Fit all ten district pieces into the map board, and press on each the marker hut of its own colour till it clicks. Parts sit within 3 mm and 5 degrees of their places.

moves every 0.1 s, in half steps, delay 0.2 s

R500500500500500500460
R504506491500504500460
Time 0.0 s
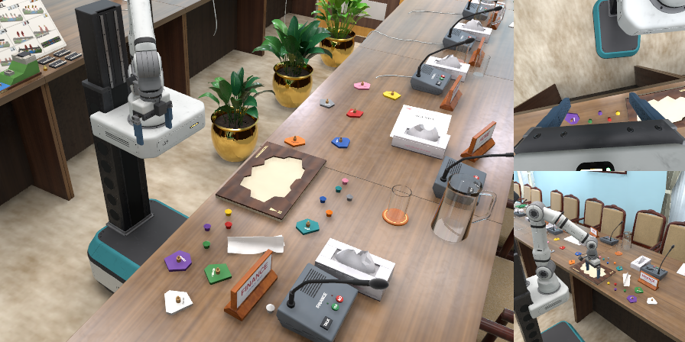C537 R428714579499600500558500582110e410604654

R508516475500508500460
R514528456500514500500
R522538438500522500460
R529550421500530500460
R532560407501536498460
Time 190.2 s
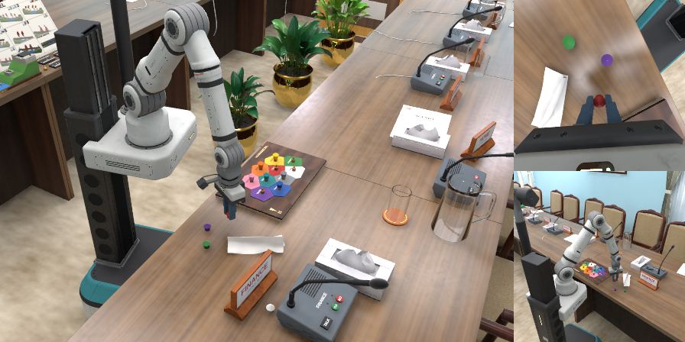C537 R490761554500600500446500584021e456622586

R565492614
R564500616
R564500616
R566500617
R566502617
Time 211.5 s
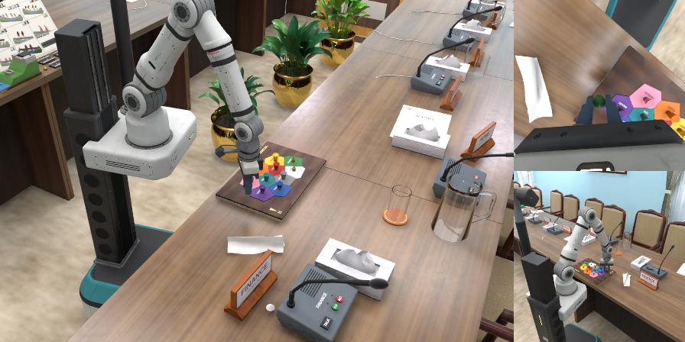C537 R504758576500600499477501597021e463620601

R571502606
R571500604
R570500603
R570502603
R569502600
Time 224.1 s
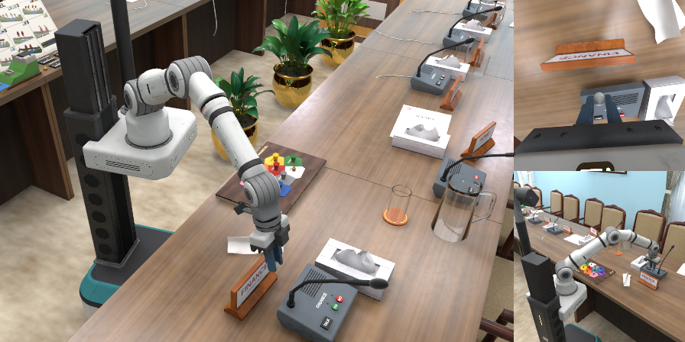C537 R521743482518598488554501584021e462647558

R519514625500502500500
R520514623500502500500
R520514623502502501500
R520514623502502501500
R519512625
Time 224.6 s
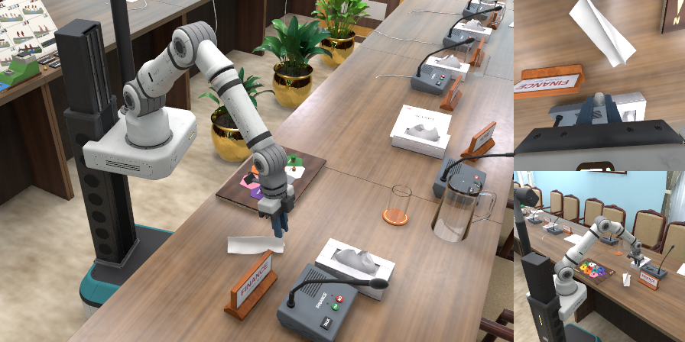C537 R526746515517598488556500583021e464633575

R519512625500502500500
R520514623502502501500
R522514624502502501500
R522514624502502501500
R519512625500502500500
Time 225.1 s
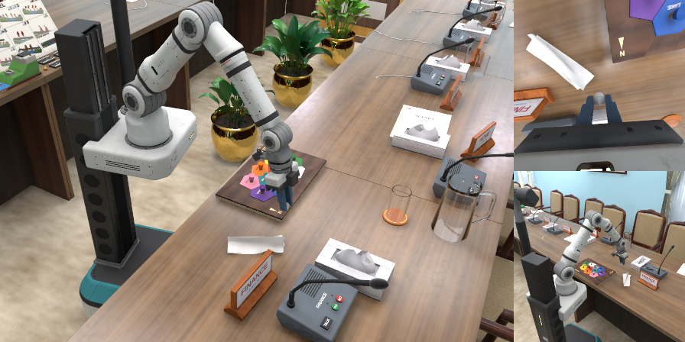C537 R531750548517598488557501582021e467627590

R519514625
R520514623503502499500
R520514623
R519514625502502501500
R519514625500502500500
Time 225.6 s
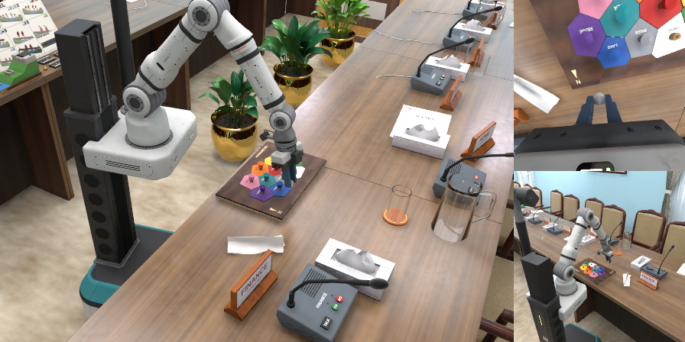C537 R536754580517598487559500581021e471624606

R520514619500502500500
R518514612
R515516598
R512520579
R507524555502502501500
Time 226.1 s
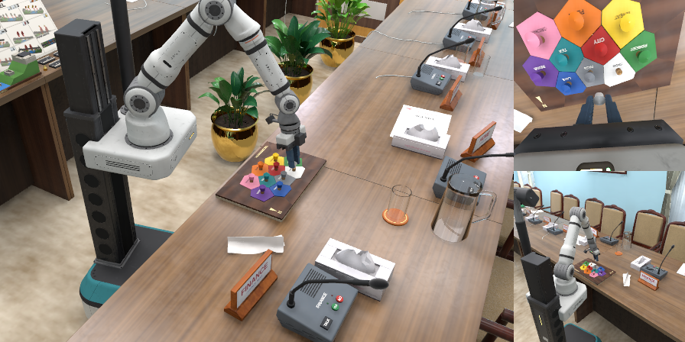C537 R541758611517598486560501580021e476626622

R505526535
R502522516
R500516504
R500508500
hold
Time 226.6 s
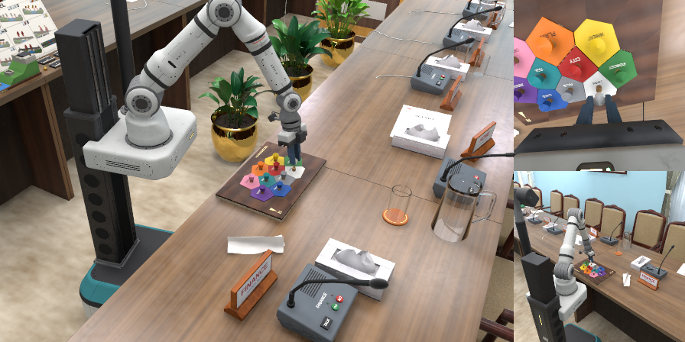C537 R542764619516598487561501580021e480629626

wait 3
R500500500
hold
hold
R500502500
hold
R500504500
R497506501
R497510501
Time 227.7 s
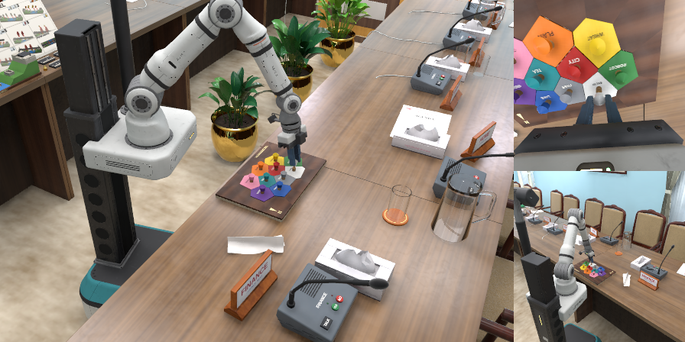C537 R542764619516598487561501580021e481630626

R500512500
R500514500
R500514500
R500512500
R500510500
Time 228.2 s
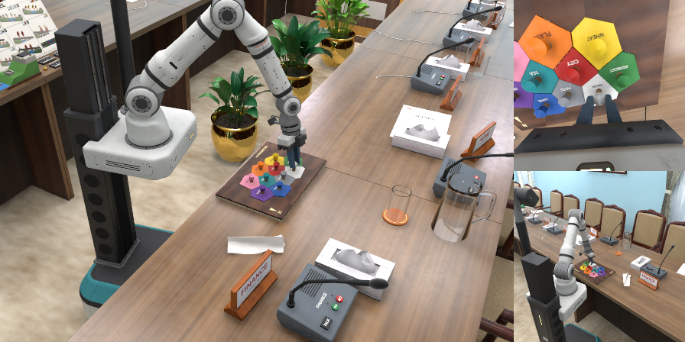C537 R542767619516598487561501580021e483632626

hold
hold
R500504500
R500500500
R500496500
R500494500
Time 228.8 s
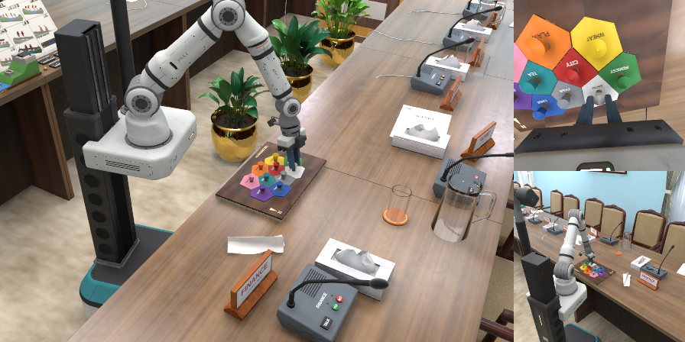C537 R542768619516598487561501580021e483632626

hold
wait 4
R500500500
R500502500
R500504500
R500504500500500500515
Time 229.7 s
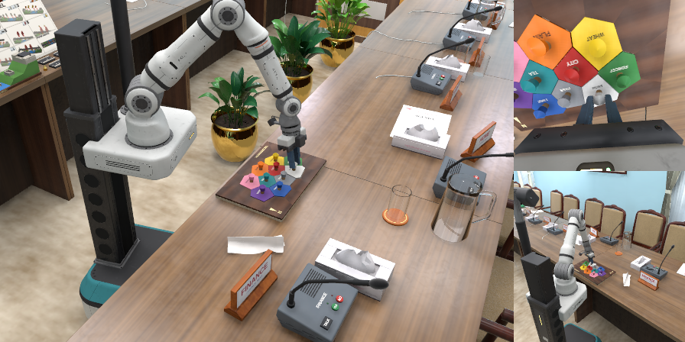C537 R542767619516598487561501580021e483632626

hold
hold
hold
hold
hold
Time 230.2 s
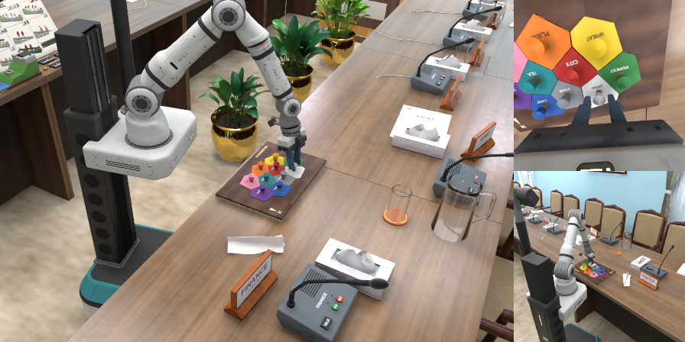C537 R542768619516598487561501580036e483632626

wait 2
R500482500500500500524
R499460502
R496434500
R487418501
R469408502
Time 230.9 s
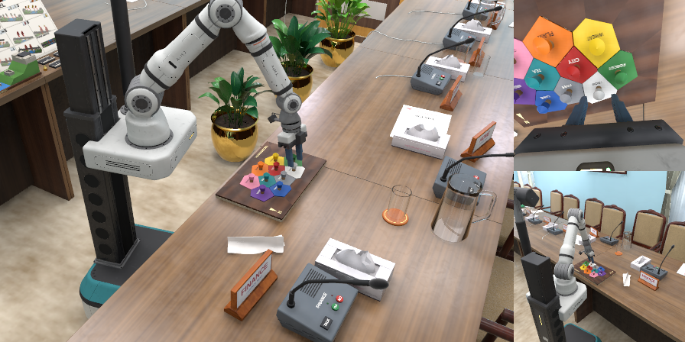C537 R542760619516598487561500580053e478628626

R449406503
R438424502
R436446502500500500500
R446464504
R458474502
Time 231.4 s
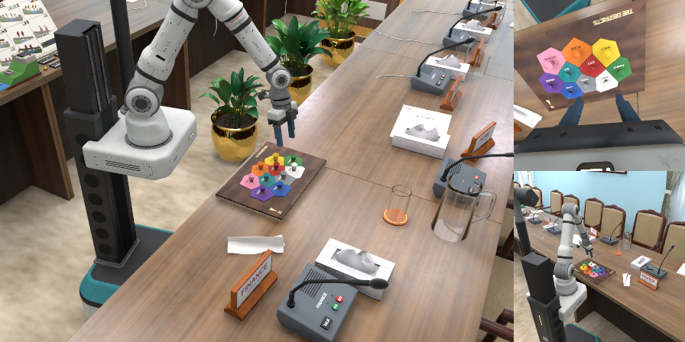C537 R529740620517598487561500580060e457614626

R471484501
R485490500
R493494501
hold
hold
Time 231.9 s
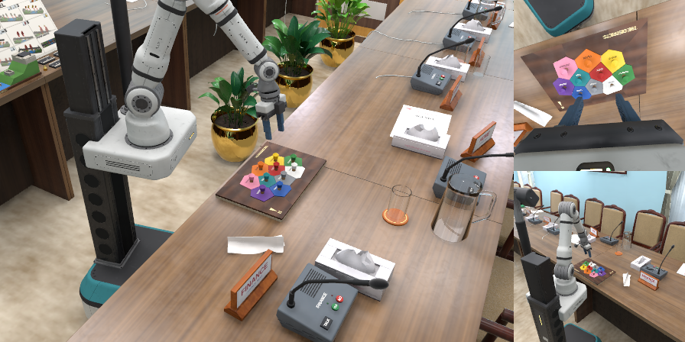C537 R523735620517598487561500580060e449610626

R498500499
hold
hold
hold
hold
hold
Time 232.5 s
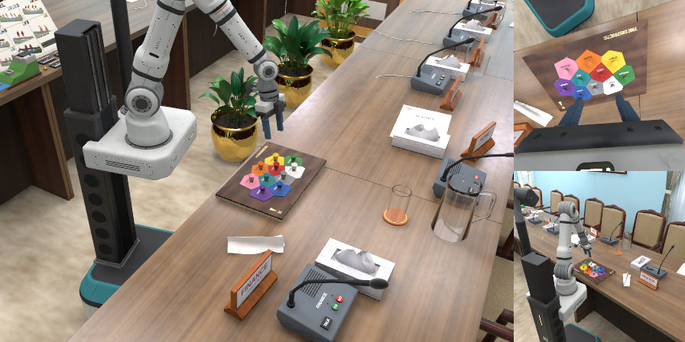C537 R522735620516598487561500580060e449610626

hold
hold
hold
hold
hold
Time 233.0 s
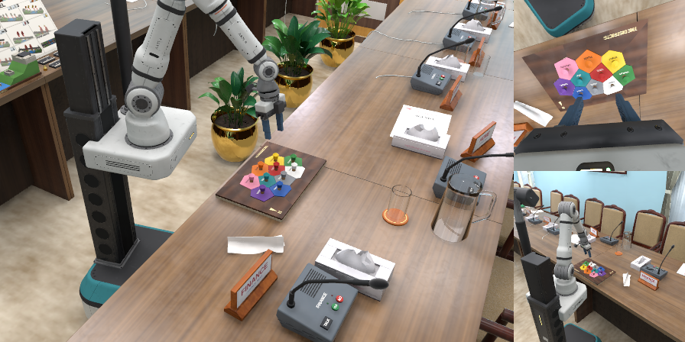C537 R522735620516598487561500580060e449610626

done
